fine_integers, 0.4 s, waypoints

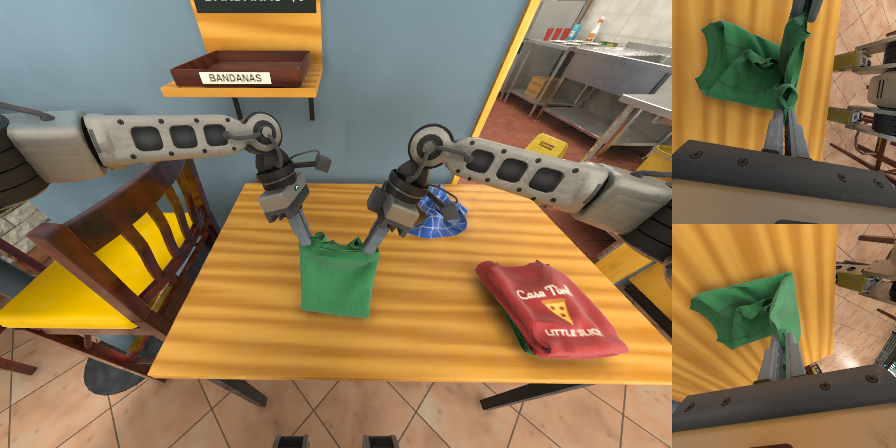R 407 -68 178, -19 37 -91, -97 8 23, 6. L 427 62 180, -28 -30 -91, -96 17 24, 5. Base. Head 0 45. Camera 121 0 525, 71 0 -71, 0 -100 0
40744,-6783,17848,-19578,22313,6249,606,42663,6225,17960,17929,-20452,649,464,0,0,0,-7,7860

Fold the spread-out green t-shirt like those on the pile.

45625,-7656,14566,-19646,22483,6726,597,47606,5237,14713,17771,-20273,318,641,0,-1,-2,5,7807
